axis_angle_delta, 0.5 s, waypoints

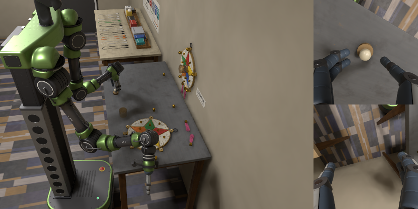R 520 -450 973, 0 0 -100, 0 100 0, 126, tips 0 -75 146, 12 74 147, -12 74 147. L 273 482 860, 0 0 -100, -52 86 0, 63, tips 0 40 145, 12 -41 147, -12 -40 147. Base. Camera 487 -1216 2110, 6 76 -64, 100 -4 4

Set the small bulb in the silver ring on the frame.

right position: 0.0 0.0 0.0; thumb: 0.0 0.0 0.0; index: 0.0 0.0 0.0; middle: 0.0 0.0 0.0
left position: 0.0 -0.1 -1.7; gripper: 4.4; thumb: 0.0 -1.0 0.0; index: 0.0 1.0 0.0; middle: 0.0 1.0 0.0
base: 0.0 0.0 0.0
